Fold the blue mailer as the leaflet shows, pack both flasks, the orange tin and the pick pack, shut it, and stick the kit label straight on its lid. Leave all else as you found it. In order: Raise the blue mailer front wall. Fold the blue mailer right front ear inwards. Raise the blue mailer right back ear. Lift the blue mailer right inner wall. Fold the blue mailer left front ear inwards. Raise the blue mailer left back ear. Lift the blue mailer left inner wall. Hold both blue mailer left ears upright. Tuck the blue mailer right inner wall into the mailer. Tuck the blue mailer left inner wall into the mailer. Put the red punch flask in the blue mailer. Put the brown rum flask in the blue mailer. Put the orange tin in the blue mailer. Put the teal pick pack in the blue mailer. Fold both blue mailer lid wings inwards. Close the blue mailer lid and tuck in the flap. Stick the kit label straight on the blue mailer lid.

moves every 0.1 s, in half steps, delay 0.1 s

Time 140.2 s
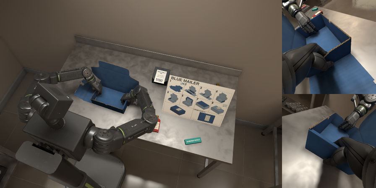C560 R475861432492598481406499534018t512524605i517553605m503558605r490553602l476554592e513792368 L419860453479596481407487534000t513467604i518457606m503456605r490462602l477460592e349790435

hold
L499504502496500488500t505468482i497521489m502510495
L499508504493500478500t504473486i498518491m502508496
L499514504491500478500t503477489i498516493m503507497
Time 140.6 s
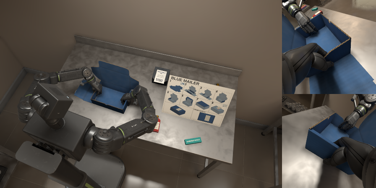C560 R475861432492598481406499534018t512524605i517553605m503558605r490553602l476554592e513792368 L419860453482596480407490534000t513467604i518457606m501457605r490462602l477460592e348791434

L499518502495500485500t502480491i498515493m503506497
L500524500t501482492i498514494m502506497
L501528498t501482493i499513495m500504498
L500528500t500482493m500503499r499498502
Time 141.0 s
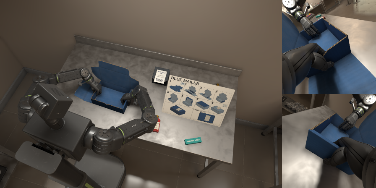C560 R475861432493598481406500534018t512525605i517553605m503558605r490553602l476554592e512792369 L419861453492597478406500534000t513468604i519458605m504458604r490464601l477460592e347793433

Lt501482493i499510495r499498502
Lt501483493i502509496
hold
L497526501t501483494i498509496
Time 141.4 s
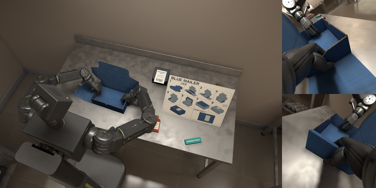C560 R475861432493598480406500534018t511525605i517553605m503558605r490553602l476554592e512792369 L419861453492597478406500534000t513469604i517459605m504459603r490465600l477460592e347793433

hold
L497528501t501487496i500507498m500501501
Lt500489497i501506498m500500501
L497530501t500491497i500505498
L497532501t500493498m500499501
Li499504498
L497534501t500494499i500504499
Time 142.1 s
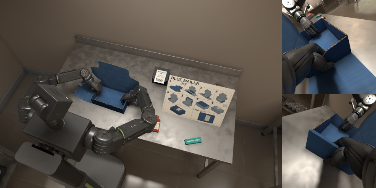C560 R475861432493598480406500534018t511525605i517553605m503558605r490553602l476554592e512792369 L419861453492597479406499534000t514470604i517458605m504459603r490465600l477460592e347793433

hold
Lt499495499i500504499
hold
hold
Lt499496499i500503499
L496536501
hold
L496538501m499498502
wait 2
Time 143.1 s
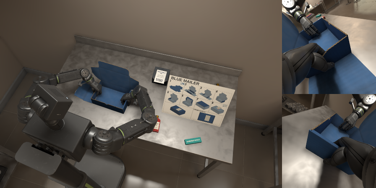C560 R475861432493598480406500534018t511525605i517553605m503558605r490553602l475554592e512792369 L419861453492597479406499534000t514470604i518458605m503459603r490466600l477460592e347793433

L496526501t499492498i499505498m500499501
L496514501t501481493i498511495m500502500
L497506501t503469484i497518491m501506498
L497502501t505463478i498522488m501508497
L500500500498500510500m501509496
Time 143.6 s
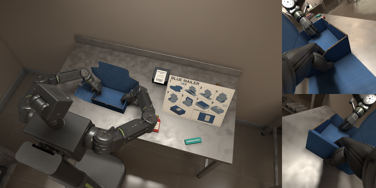C560 R475861432493598480406500534018t511525605i517553605m504558605r490553602l475554592e513792369 L419861453491597479406499535000t514468604i517458605m504458604r490465601l477460592e347793433

L503500499504500518500m499510495r500499500e512482513
L505500498507500526500i497523487m498511494
L505500498509500527500
Lr500499501
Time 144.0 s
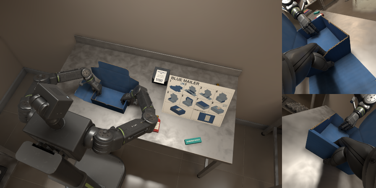C560 R475861432493598480406500534018t512525605i517553605m504558605r490553602l476554592e513792368 L419861453481596481407489534000t514468604i518458605m504458604r490463601l477460592e349790435

L503500499503500510500
hold
Li497524487m502507496
Lt504467479i496526485
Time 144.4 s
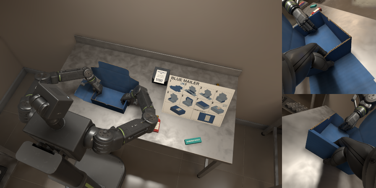C560 R475861432493598480406500534018t512525605i517553605m504558605r490553602l476554592e513792368 L419861453476595483408483534000t514466604i518457606m503462602r490463602l477460592e350789436

hold
hold
L501502498496500492500
L498504499494500483500t501467479i496526485m499504498r500500499
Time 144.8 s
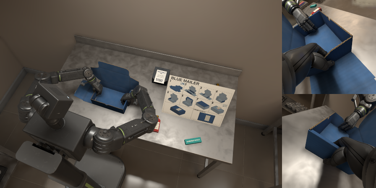C560 R475861432493598480406500534018t512524605i517553605m504558605r490552602l476554592e513792368 L419861453476596483407483534000t517466604i519457606m505462602r490463602l477460592e350789436

L497504501490500475500
L497506501490500475500r499499500
L497512501492500482500
L500518500
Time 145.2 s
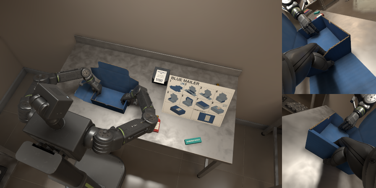C560 R475861432493598480406500534018t512524605i517553605m504557605r490552602l476554592e513792368 L419861453489597478406497534000t516465603i518456606m504463602r490462601l477460592e347792434

L500524500t502468480i496528484m500502498
L500530500
Lm500502499r499496503
L496528501t503467479i496524487m500503498r499497503
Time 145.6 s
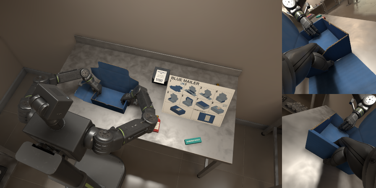C560 R475861432493598480406500534018t511525605i517553605m503558605r490553602l476554592e512792369 L419862453492597478406500534000t515465603i519456606m504463601r490465599l477460592e347793433

hold
hold
hold
Lt501474485i497521490m500499501
L495530502t500481491i497516493m500497502
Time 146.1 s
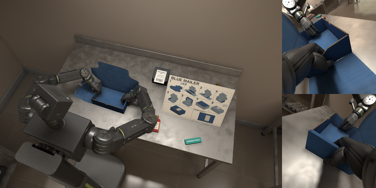C560 R475861432493598480406500534018t511525605i517553605m503558605r490553602l476554592e512792369 L419862453492597478406500534000t516465603i519456606m504464601r490466600l477460592e347793433

Lt499487495i498513495m500496503
Lt499490497i498511496m500496503
L495532502t498493497i498509496m500496502
Lt498494498i498509497m500496502
Lt498496498i498508497m500495502
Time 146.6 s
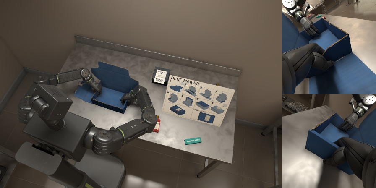C560 R475861432493598480406500534018t511525605i517553605m503558605r490553602l476554592e512792369 L420862453492597478406500534000t516466604i519455606m504463602r491466600l477460592e348793433

Lt498497499
Li498507498
Lt497498500m499495503
hold
Li499506498
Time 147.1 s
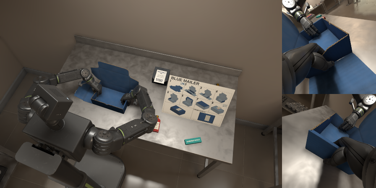C560 R475861432493598480406500534018t511525605i517553605m503558605r490553602l476554592e512792369 L420862453492597478406500534000t516466604i518455606m504462602r491467600l477460592e348793433

L493534502t497499500
hold
L493536502
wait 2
L495524502t498496498i499508497m500497502
L495512502t499485493i498514494m500499500
L495506502t501473485i497521490m500503499
L495500502499502504500t503467479i497526486m501505497
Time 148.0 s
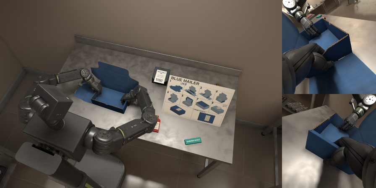C560 R475861432493598480406500534018t511525605i517553605m503558605r490553602l476554592e513792369 L419861453492597477406500534000t515465603i517454606m504462602r490466600l477460592e347793433

L497500501502500511500t503469480
L502500501506500519500i496527486m500504498r500498501e512480513
L503500497508500524500i496527486r500500499
L505500498509500527500r500501499
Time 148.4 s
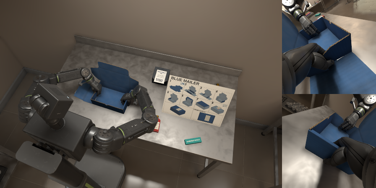C560 R475861432493598480406500534018t512524605i517553605m504558605r490552602l476554592e513792368 L419861453485597479406493534000t516463603i519454607m505463602r490463602l477460592e348791435

L504500499508500520500t502473484i496527487m500501500r500499501
Lt503470481i496529485
Lm500501499
Lt503469480
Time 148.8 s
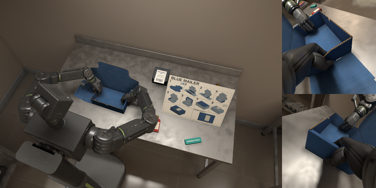C560 R475861432493598480406500534018t512524605i517553605m504558605r490552602l476554592e513792368 L419861453476596483407483534000t515463603i518454607m504464602r490462602l477460592e350789436

hold
hold
L500504500496502492500
L497504501494502483500m500500501
L497504503489500477500
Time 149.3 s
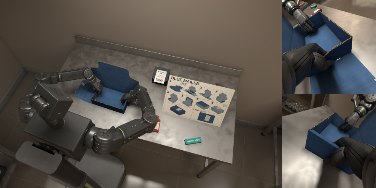C560 R475861432493598480406500534018t512524605i517553605m504557605r490552602l476554592e513792368 L419861453480596482407487534000t515463603i518454607m504464601r490462602l477460592e349790435

L495506502490500475500
L497512501492500482500
L497518501
L500526500
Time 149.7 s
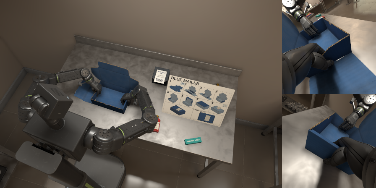C560 R475861432493598480406500534018t512524605i517553605m503558605r490552602l476554592e513792368 L419861453492597477406500535000t515463603i518454607m504464602r490464601l477460592e347793433

L497530501t504470480m500501499r499497502
L496530501t503470480i496526487m500502498r499497502
hold
Lr500500501
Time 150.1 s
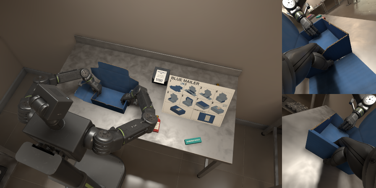C560 R475861432493598480406500534018t511525605i517553605m503558605r490553602l476554592e512792369 L419862453493597478406501534000t515463603i519454607m504465601r491466600l477460592e347793433

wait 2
Lt502476486i496523490m500499501r500499501
Lt500483492i497518493m500497502r499498501
Lt499488495i497515494m500495502r499497502
L493530502t499491497i498512496m500495503r499496502
L495532502t499494498i499511496
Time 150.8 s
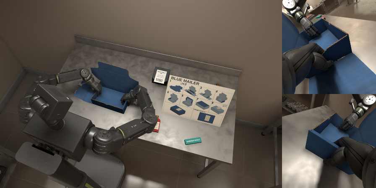C560 R475861432493598480406500534018t511525605i517553605m503558605r490553602l476554592e512792369 L419862453493597478406501535000t515464603i516454606m504463602r491466600l477460592e347793433

Lt499496499i501510497m500495503
Lt498497499r499496502
Lt498498499i499508497
Lt498499499r499495503
Lm499495503
Lt498499500i499507498
hold
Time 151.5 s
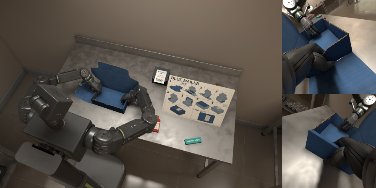C560 R475861432493598480406500534018t511525605i517553605m503558605r490553602l476554592e512792369 L420862453493597478406501534000t515466603i518455606m504463602r491466599l477460592e347793433

Lt498499500m500494503
L494534500
hold
L496536501
hold
hold
Lt497500500
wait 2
L494528500t499500500i500503499m500498501r499497501
L494520500t500499500i500499500m500499500r500499500
L496514501t500501500l500499500
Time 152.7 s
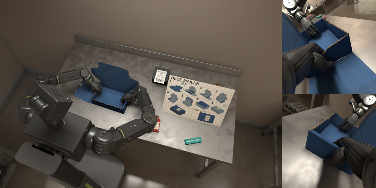C560 R475861432493598480406500534018t511525605i517553605m503558605r490553602l476554592e512792369 L420862453493597478406501534000t516466603i518455606m504462602r491466599l477460592e347793433

L496506501t500502500i500498500m500498500r500498500l500498500
L496494501501500503500t500503500i500497501m500497501r500497500l500497500
L496476499t500503500i500496500m500496501r500497500l500497500
L496452499506500500500t499510500i500488499m500487502r499486502l500490500e471468509
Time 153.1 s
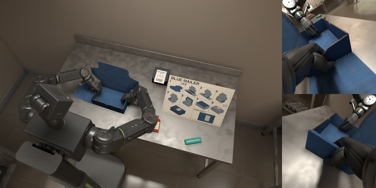C560 R475861432493598480406500534018t512524605i517553605m504558605r490552602l476554592e513792368 L419861453492597478406500534000t516468604i518452607m504461602r491463599l477458592e345793433

L496430499509500499500t498515501i500482496m500477503r499478503l500482500
L491416501512500496500t498512501i499483496m500477502l500486500
L485410505515500495500t498506501i499494499m500482501r500488501l500492500
L468416518513496488500t499501500i500502501m499496500r500495500l500494500
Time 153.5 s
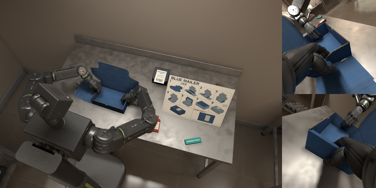C560 R475861432493598480406500534018t512524605i517553605m504557605r490552602l476554592e513792368 L417849453493599484406499534034t514482604i518435604m504437605r490443602l477442592e338785435

L449428530511490481500m499504501l500496500
L426458539503482474500
L411484546496478469500i500501500m500504500
L403502550491476467500e423498455
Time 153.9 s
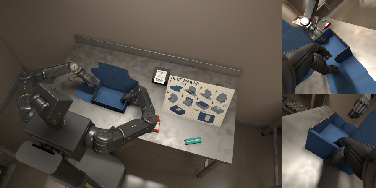C560 R475861432493598480406500534018t512524605i517553605m504557605r490552602l476554592e513792368 L408838458505599490404508528031t513482604i518439605m503438606r490439602l477438592e324782430

L401512549489476466500
L404530548489478466500i500501500
L410548542490482469500
L428560533491488473500
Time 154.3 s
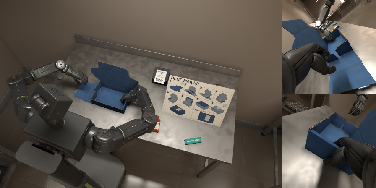C560 R475861432493598480406500534018t512524605i517553605m504557605r490552602l476554592e513792368 L392840465527595487405529514030t513482604i518439605m503439605r490439602l477437592e315784423

L449560522492492480500
L474544512
hold
hold
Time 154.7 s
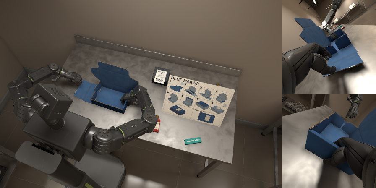C560 R475861432493598480406500534018t512524605i517553605m504557605r490552602l476554592e513792368 L384848469538591485409540509030t513482604i518440605m503439605r490439602l477437592e316789421

hold
L502502501
hold
Lt500501500i500498500
Lt500507501i499491502m500507497r500504498l501501500
Lt499517501i497481501m501518483r500516489l503512496
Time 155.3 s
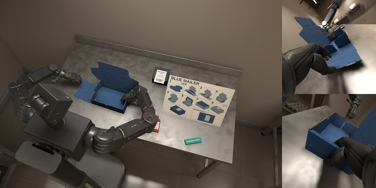C560 R475861432493598480406500534018t512524605i517553605m504557605r490552602l476554592e513792368 L383849469538591485409540509033t513484605i518436606m503441604r490440601l477438592e316789421

Lt500523500i496477499m502522467r501525473l505527483
Lt500521498i496482497m502515464r502521462l505527469
Lr501509468l501516467
Lm500501493l501503477
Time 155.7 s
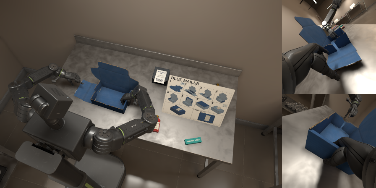C560 R475861432493598480406500534018t512524605i517553605m504557605r490552602l476554592e513792368 L383849469538591485409539509058t513509604i513412604m505464565r491467562l482469561e316789421

Lm500500497r500500494
Ll501500498
L504506501t500495501i500505501r500500499l501499498
L504512501t500491500i500511497
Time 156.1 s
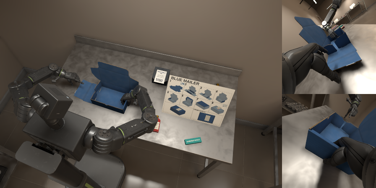C560 R475861432493598480406500534018t512524605i517553605m504557605r490552602l476554592e513792368 L383849469538591485409539509058t513509604i513413605m505464562r491466556l482468551e316789421

L504522501t500489495i500512492
L504528501499500497500t500488488i500510488
L506534500t500489487i500509489
L506536500499500497500t501490491i500503494
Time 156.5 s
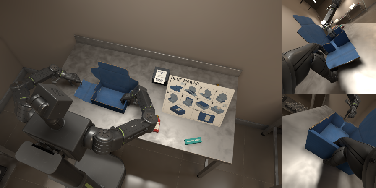C560 R475861432493598480406500534018t512524605i517553605m504557605r490552602l476554592e513792368 L384853469539591484409541508034t513493594i513430594m505464562r491466556l482467550e319791421

L506536500t500496496i500503497
L507536498t500498499i500502499
L507534498t500497500i501506499m500500499r500500499
L510530497501500503500t500499500i500502500m500499500r501500500e513506505
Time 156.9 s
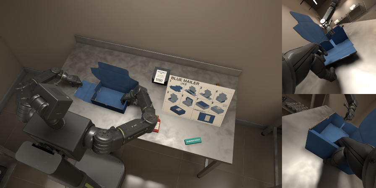C560 R475861432493598480406500534018t512524605i517553605m504557605r490552602l476554592e513792368 L384859468540590484409541508026t513488590i513434591m505464562r491466555l482467550e322795421

L514522497502500505500t500496500i500503500m500500499r500500499e509502505
L518514496504500508500t500501500i500499501m500500501r500500501
L522508493t500501500r499500500
L524504494502500505500
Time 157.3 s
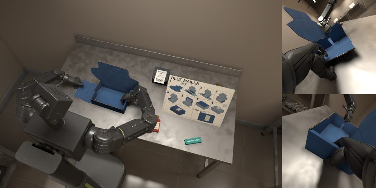C560 R475861432493598480406500534018t512524605i517553605m504557605r490552602l476554592e513792368 L386862468537592485408538509025t513487590i513435592m505463562r492466556l482467550e323795422

L524498492502500505500i500499500
L526492493502500507500
L527486491502500507500r501500500
L531478492503500510500
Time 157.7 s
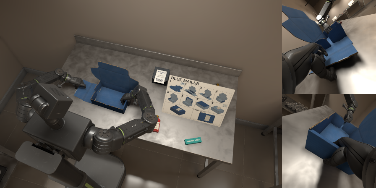C560 R475861432493598480406500534018t512524605i517553605m504557605r490552602l476554592e513792368 L390861466534593486407535510026t513487590i513434592m505463563r491466555l482467550e322794422

L531466490504500508500
L531452492
L533438491
L538430490
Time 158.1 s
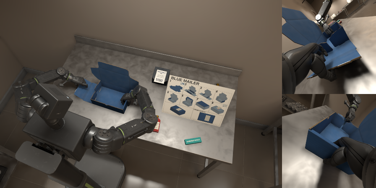C560 R475861432493598480406500534018t512524605i517553605m504557605r490552602l476554592e513792368 L395854465530595488406532510026t513487591i513434592m505463563r492466555l482467550e320790422

L546428485e489466513
L553430483
L561434480t500499500
L568440476
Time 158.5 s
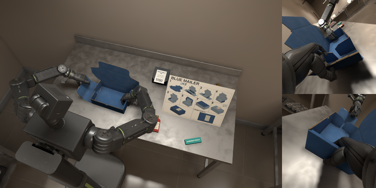C560 R475861432492598480406499534018t512524605i517553605m504557604r490552602l476554592e513792368 L403842462530595488406532510026t513488591i513434592m505463563r492466555l482467550e318785425

R500534487488500504500 L575448474
L582460473
L585472471
L586484470
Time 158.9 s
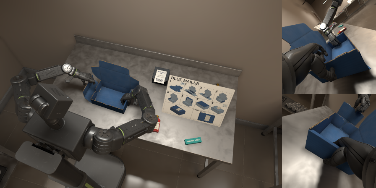C560 R475861432492598481406499534018t512524605i517553605m503557605r490552602l476554592e513792368 L416834457530595488406531510027t513488591i513434592m505463563r492466555l482467550e322784428

L583496471r499500500e545504523
L576506472t501498499e546506521
L566520477
L554532479m500500499
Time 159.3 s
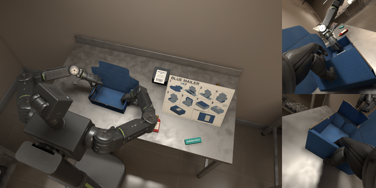C560 R475861432493598480406500534018t512524605i517553605m503557605r490552602l476554592e513792368 L429834453530594488406532510025t513486590i513434592m505463563r491466555l482467550e330785432

L532524488
L504502499
L472480511t500501500
L449474522
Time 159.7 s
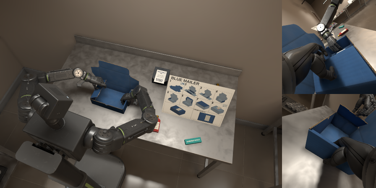C560 R475861432493598481406500534018t512524605i517553605m503557605r490552602l476554592e513792368 L431835452530594488406532510025t513486590i513434592m505463562r491466555l482467550e331786432

L432480528
L424490532m500500501
L424498532
L428502529e461486484
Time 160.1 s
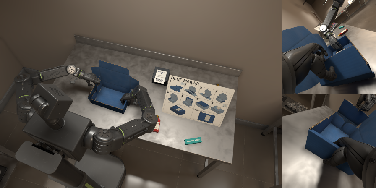C560 R475861432493598481406500534018t512524605i517553605m503557605r490552602l476554592e513792368 L418833456531594488406532510025t514487590i513434592m505463562r491466555l482467550e323784428

L437494526
L449478522
L455472520499500497500
L451480516500502489500t500500501
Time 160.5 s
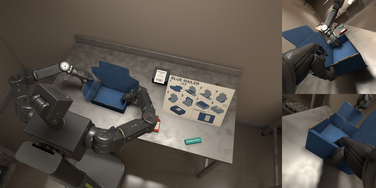C560 R475861432493598480406500534018t512524605i517553605m503557605r490552602l476554592e513792368 L408830460531594488406532510026t514487590i513434592m505463563r491466555l482467550e317780426

L437496515502502477500
L418506515503504467500
L400516519505500463500
L391530524503496467500
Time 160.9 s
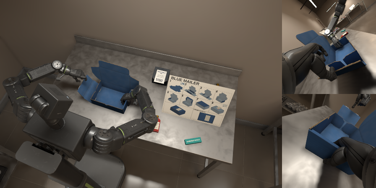C560 R475861432493598481406500534018t512524605i517553605m503557605r490552602l476554592e513792368 L395829463546588489412547512026t513487591i513434592m505463563r491466555l482467550e310782419

L399540527503492475500
L416546525502490488500e488528470
L445538516e495526479
L471524509500496500500
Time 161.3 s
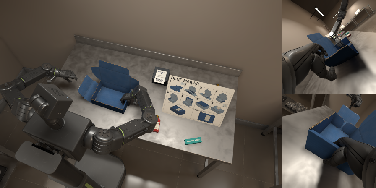C560 R475861432493598480406500534018t512524605i517553605m503557605r490552602l476554592e513792368 L380836466556583493418556509026t513487591i513434592m505463563r491466555l482467550e307786414

hold
hold
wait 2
Li500499501
Lt500504506i500494507m500500509r500501504l500501501
